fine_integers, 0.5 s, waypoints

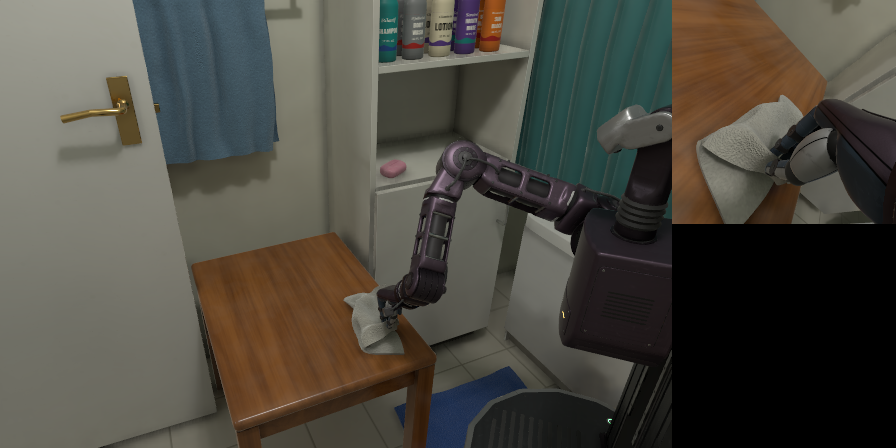R 472 -3 557, 6 -5 -100, 76 -65 8, 3, tips 13 27 105, 18 42 105, 3 42 106, -10 38 102, -23 40 92. Camera 239 829 1299, 34 -80 -49, -92 -38 -2
47234,-344,55749,27896,12881,508,284,1307,2651,10544,1778,4179,10539,298,4212,10581,-1012,3792,10242,-2332,3973,9219

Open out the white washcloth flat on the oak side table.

50313,4064,59438,23834,19091,1022,0,1405,4444,9968,1650,3404,10244,350,3776,10376,-1006,3848,10229,-2317,4013,9216
